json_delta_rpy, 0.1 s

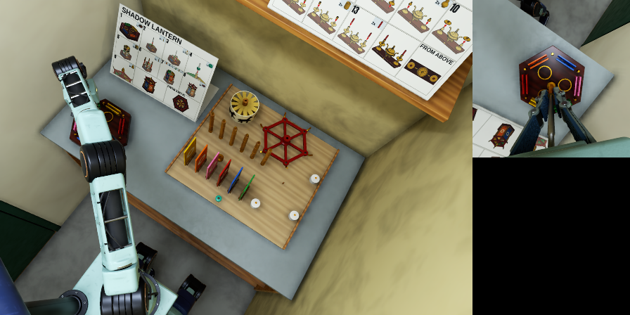R 440 504 127, -1 0 -100, -74 68 0, 14. Base. Camera 153 -121 1321, 34 8 -93, 52 -84 12

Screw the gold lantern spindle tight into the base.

{"arm": {"rotation": {"roll": -0.4, "pitch": 0.1, "yaw": -11.7}, "grip": 0.00}}
